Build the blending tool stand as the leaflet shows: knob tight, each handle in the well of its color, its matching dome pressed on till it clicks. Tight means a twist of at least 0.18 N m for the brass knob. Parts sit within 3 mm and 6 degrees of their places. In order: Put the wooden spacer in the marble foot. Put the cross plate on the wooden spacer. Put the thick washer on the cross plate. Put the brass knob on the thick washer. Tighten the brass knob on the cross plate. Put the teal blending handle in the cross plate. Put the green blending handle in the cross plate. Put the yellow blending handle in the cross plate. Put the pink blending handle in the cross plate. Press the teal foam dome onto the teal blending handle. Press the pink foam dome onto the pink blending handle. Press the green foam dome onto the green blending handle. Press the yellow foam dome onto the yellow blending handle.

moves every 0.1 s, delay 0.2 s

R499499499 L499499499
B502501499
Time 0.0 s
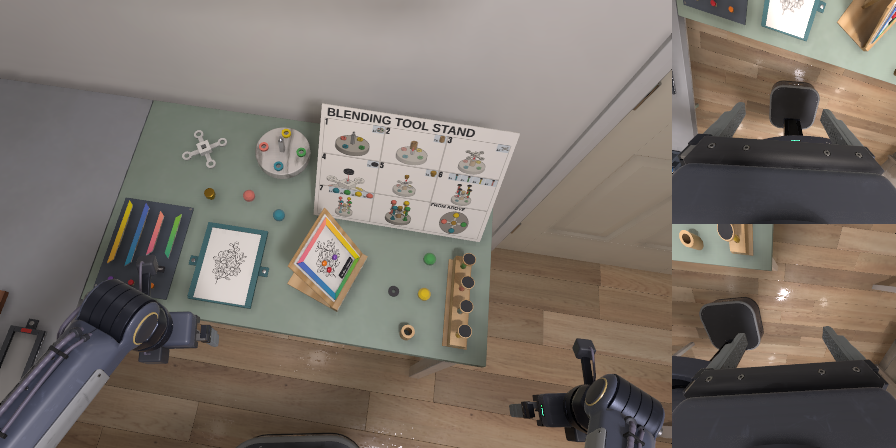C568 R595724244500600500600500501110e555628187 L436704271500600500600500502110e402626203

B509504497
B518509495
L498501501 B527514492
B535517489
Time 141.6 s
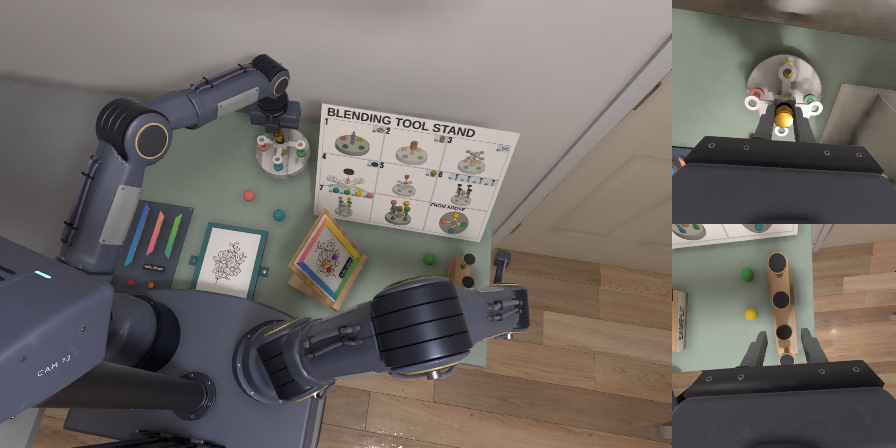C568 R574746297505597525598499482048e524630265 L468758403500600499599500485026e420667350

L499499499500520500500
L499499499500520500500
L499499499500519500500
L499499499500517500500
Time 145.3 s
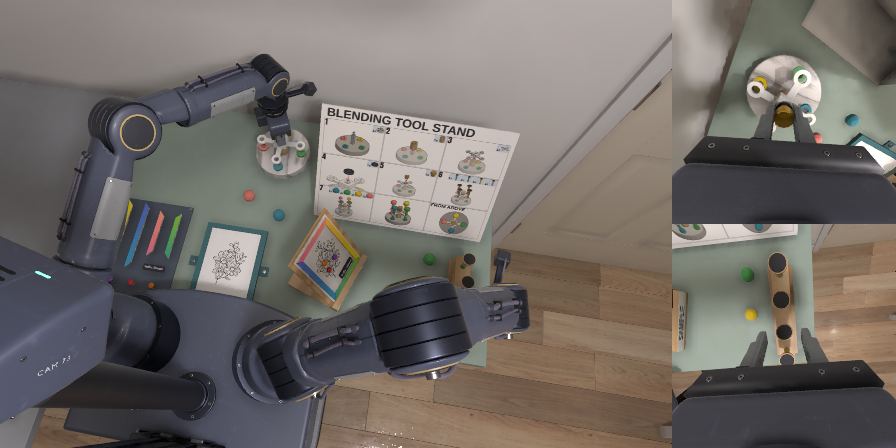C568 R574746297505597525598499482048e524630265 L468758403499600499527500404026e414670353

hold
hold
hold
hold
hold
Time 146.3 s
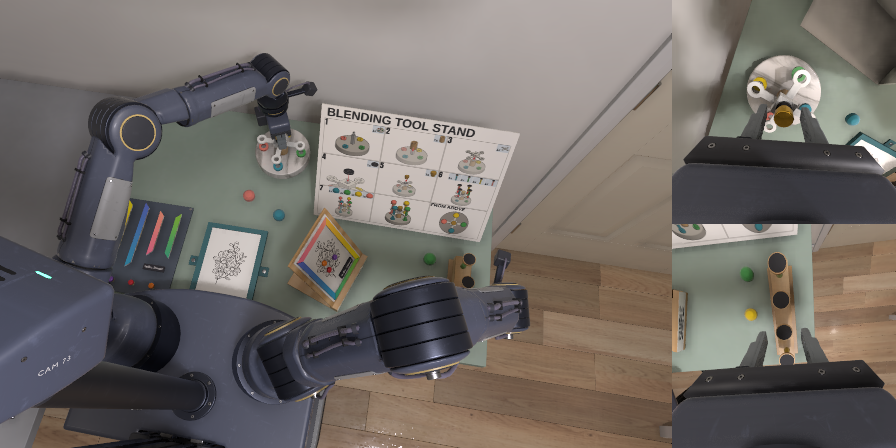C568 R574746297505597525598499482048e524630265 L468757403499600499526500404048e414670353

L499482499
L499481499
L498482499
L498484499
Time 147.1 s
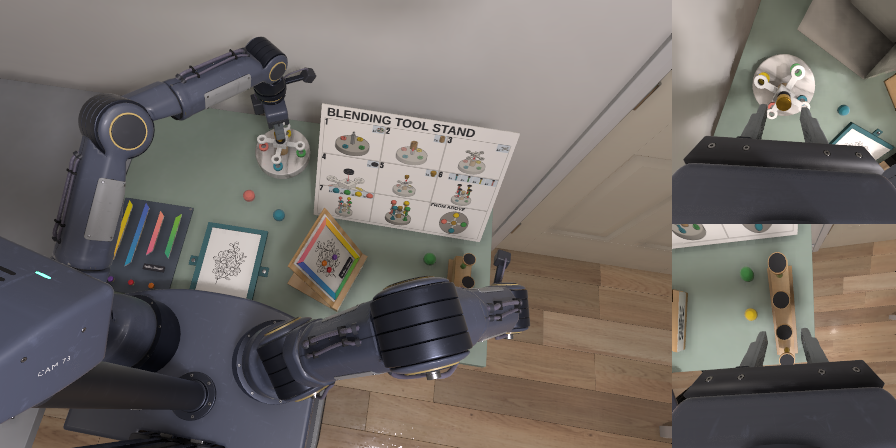C568 R574746297505597525598499482048e524630265 L468746403499600499526500404048e413665351

hold
L496499498500498500500
L493498496500495500500
L488497494500491499500
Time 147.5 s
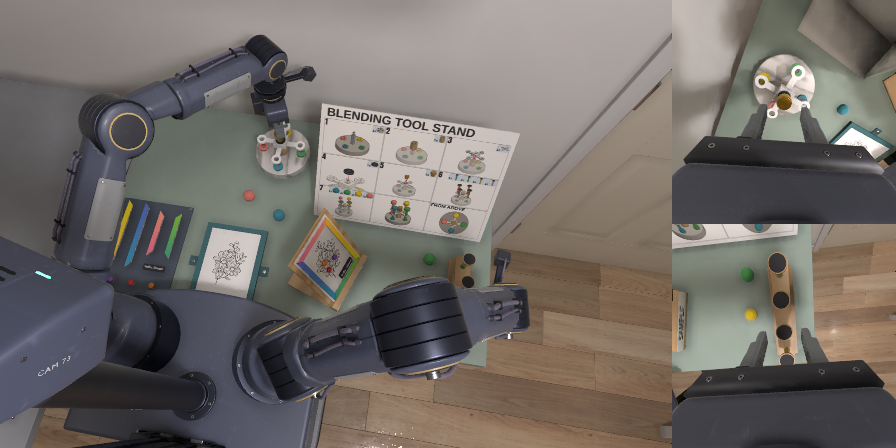C568 R574746297505597525598499482048e524630265 L467745403499600499527499404048e413665351

L484498492500488499500
L480498490500485500500
L478498488500483500500
L474499486500483500500
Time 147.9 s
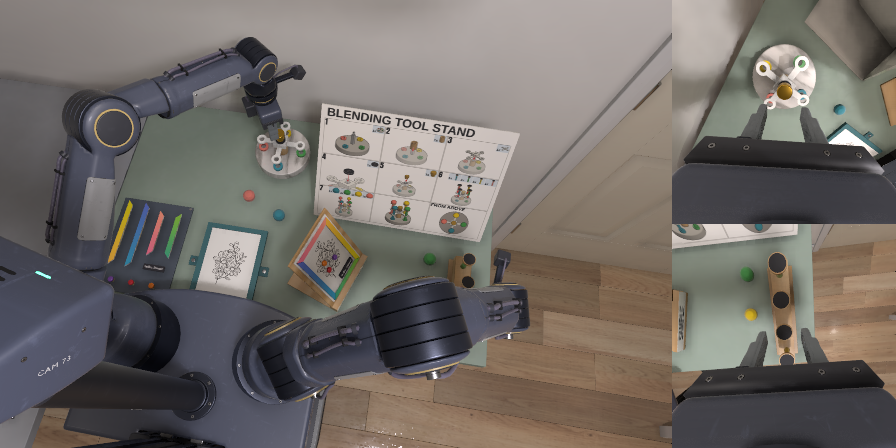C568 R574746297505597525598499482048e524630265 L461744400500600499543499410048e408659349

L472501486500483500500
L474502486500482500500
L476502488500482500500
L480502490500483500500
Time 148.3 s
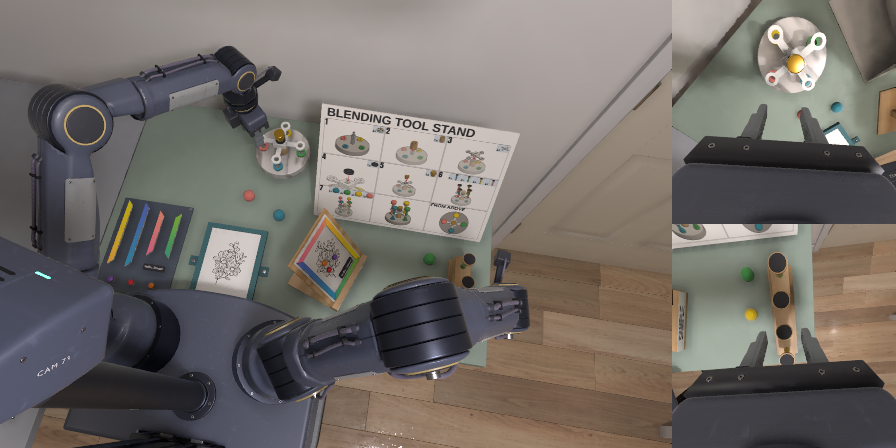C568 R574746297505597525598499482048e524630265 L450745395500600500565500424048e400651345

L482503491500483500500
L482505489500482500500
L480506488500482500500
L479507488500482500500
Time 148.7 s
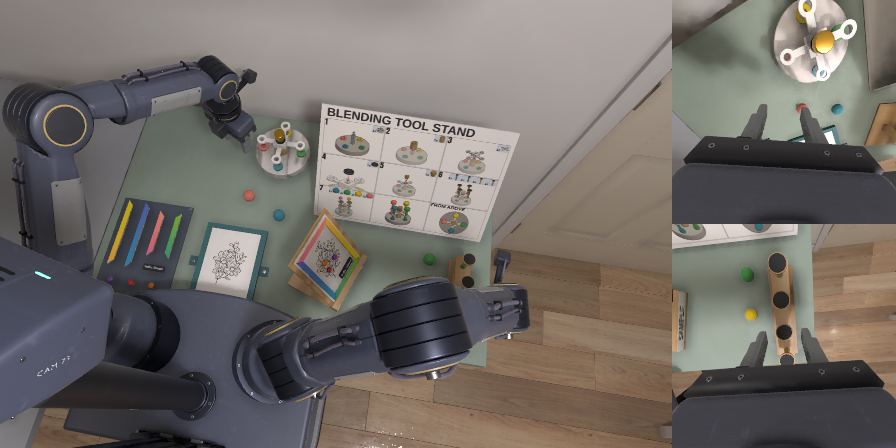C568 R574746297505597525598499482048e524630265 L444746392500600500580500441048e397648343

L478507488500483500500
L477508488500482500500
L476509488500482500500
L477508489500483500500e490495496
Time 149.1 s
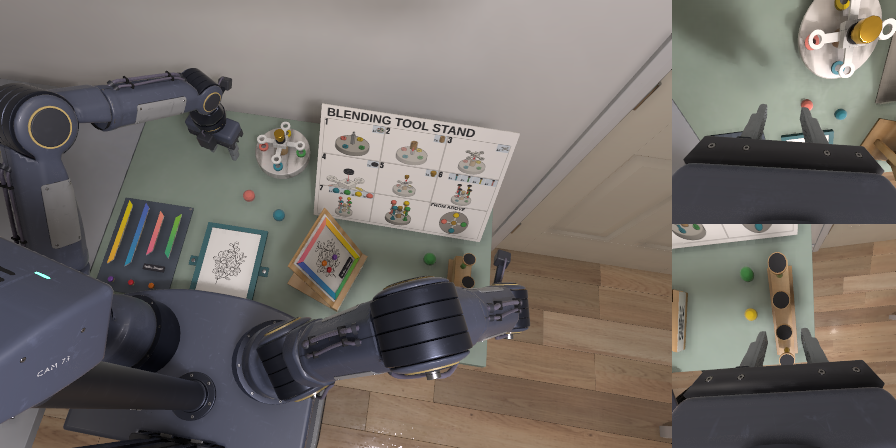C568 R574746297505597525598499482048e524630265 L434750386500600500594500467048e393643338

L477508488499482500500
L478508488500482500500
L477508487500482500500
L478507487500483500500
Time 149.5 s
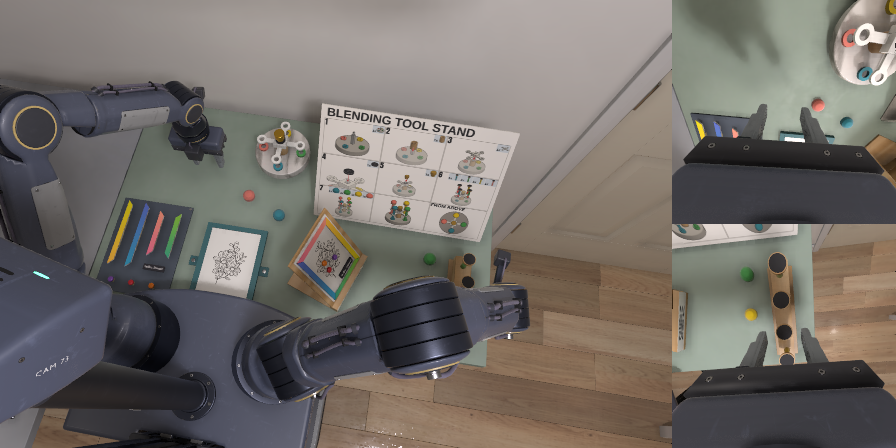C568 R574746297505597525598499482048e524630265 L426753382500600499599500489048e390641337

L478507487500482500500
L481507489500484500500
L483506491500486500500
L486504493500490500500
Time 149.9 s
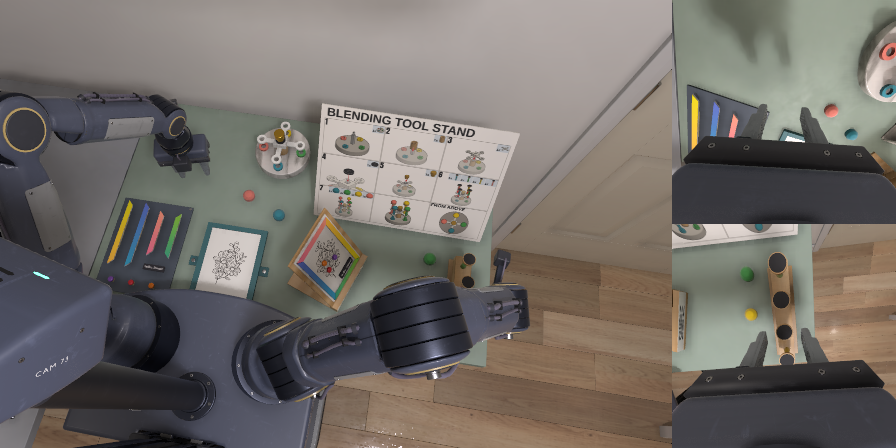C568 R574746297505597525598499482048e524630265 L417757377500600500599500515048e388639334

L492502495500495500500
L496501497500498500500
hold
hold
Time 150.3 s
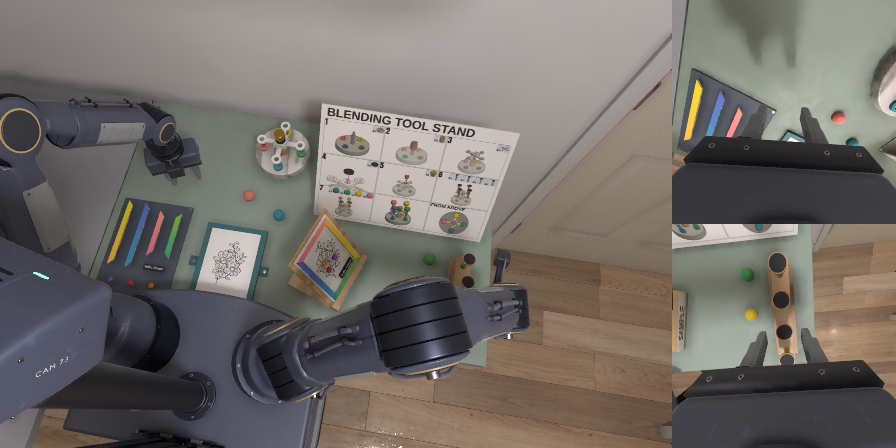C568 R574746297505597525598499482048e524630265 L412759375500600500596500527048e387638333

R499501499
R499504499501499500497
R499507500
R499510500500500500500
R499514500
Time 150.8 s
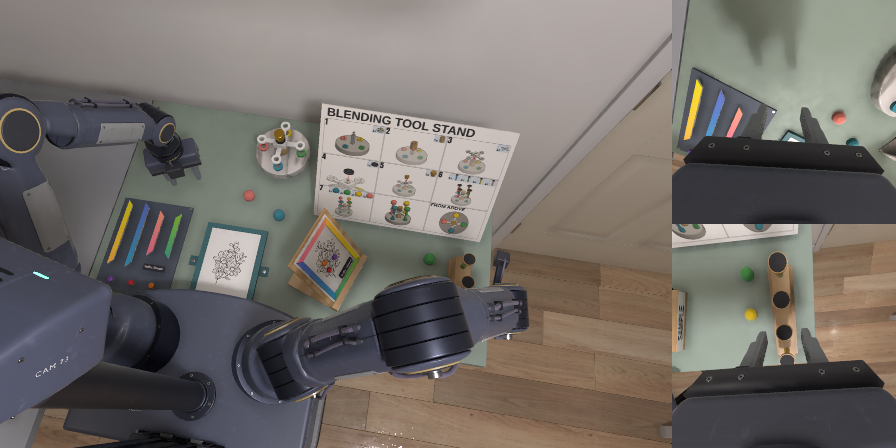C568 R574747297505597525598500482048e525630265 L412759375500600500596500527048e387638333

R499516499500500500496
R500515499
R499512500
R499509500
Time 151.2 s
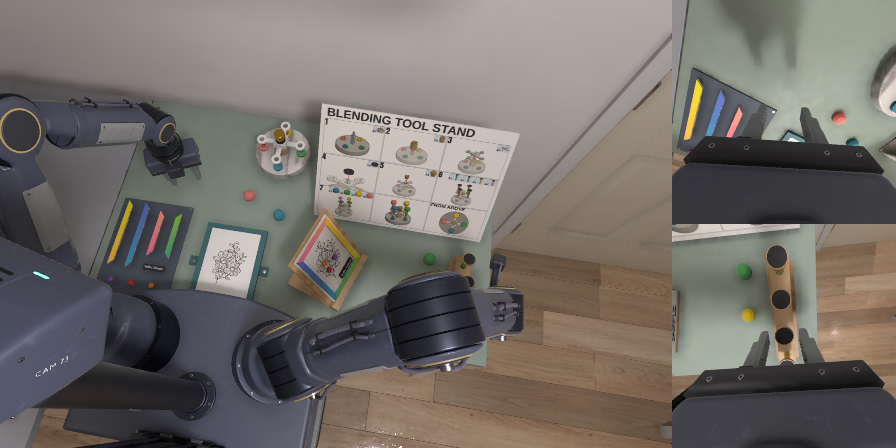C568 R574754297505597525598500482042e530633268 L412759375500600500596500527048e387638333

R499505499
R500502499
hold
R499499500
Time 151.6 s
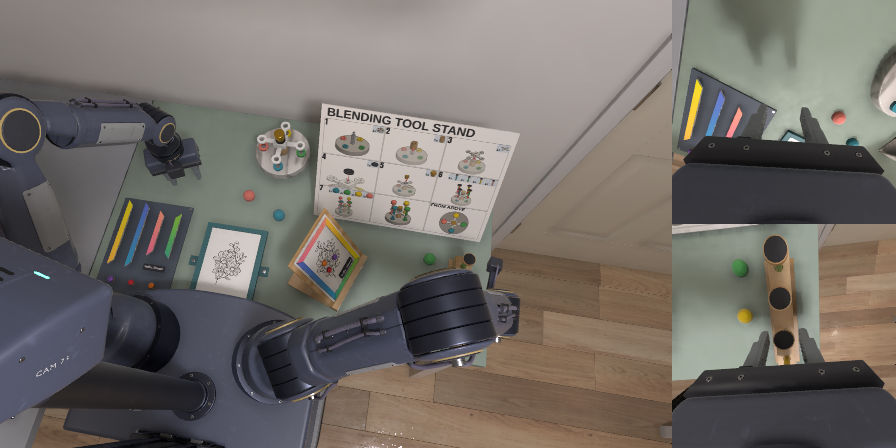C568 R574757297505597525598500483042e532635268 L412759375500600500596500527048e387638333

R499499500501500500495
R499499499
R499499499500500500500
R499499499500500500495
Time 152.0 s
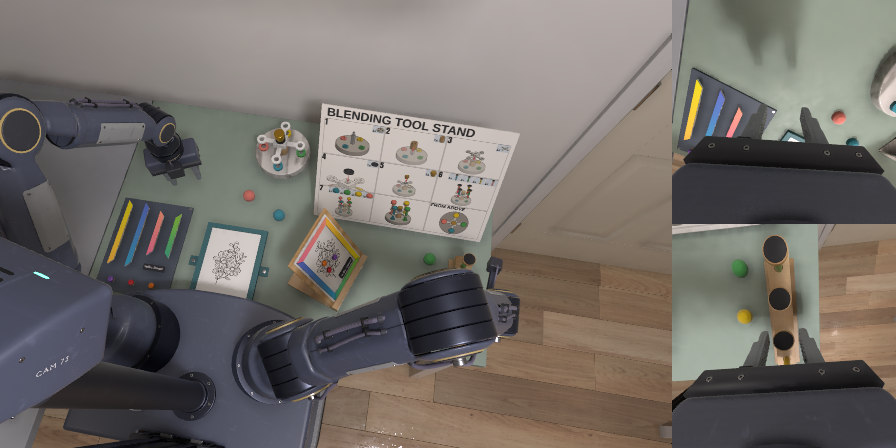C568 R574758297505597526598500482040e533635268 L412759375500600500596500527048e387638333

hold
R499499499500500500495
hold
R499499500500500500495
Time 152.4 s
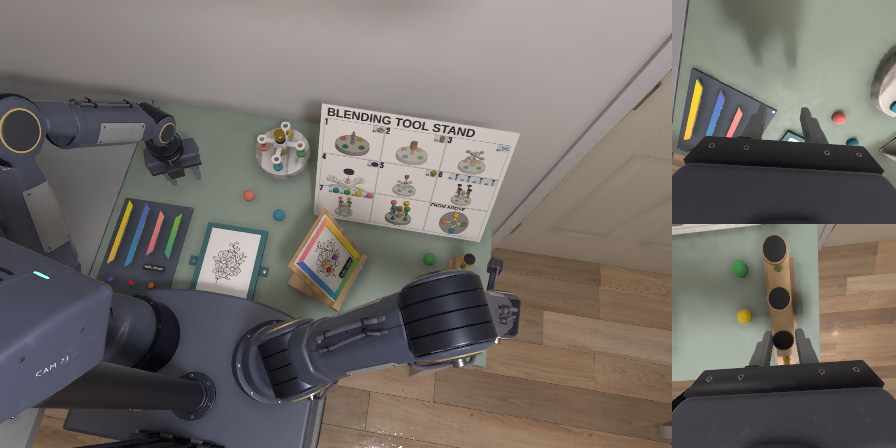C568 R574758297505597526598500482029e533635268 L412759375500600500596500527048e387638333

hold
R499499499500500500495
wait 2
R499497499
R499493499
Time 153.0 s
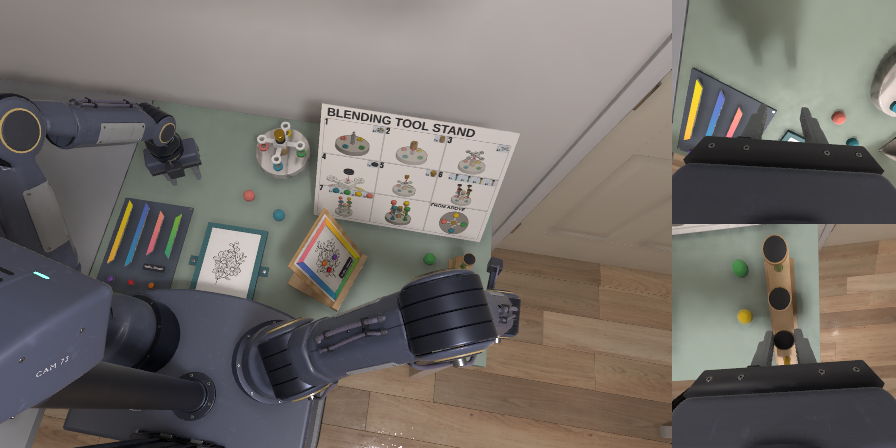C568 R574758297504597525598500482029e532635268 L412759375500600500596500527048e387638333

R499486500
R499480499
R499475499
R499470499
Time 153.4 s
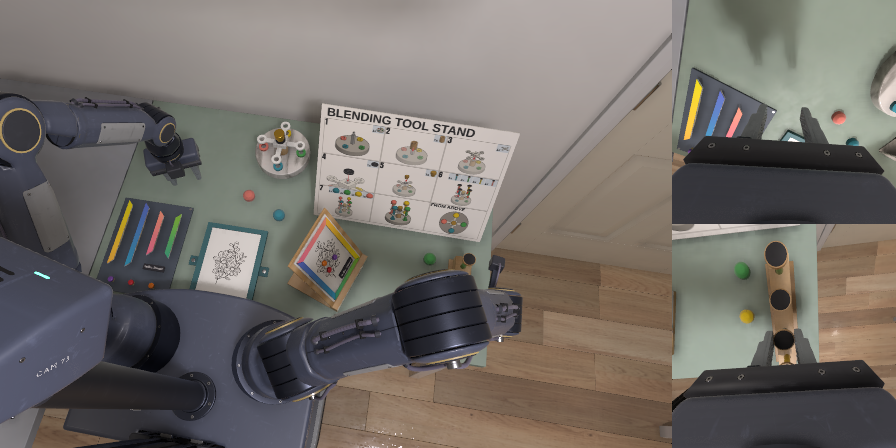C568 R574754297504597525598500482029e530634268 L412759375500600500596500527048e387638333

R500463499
R499456501
R493454506
R485457512
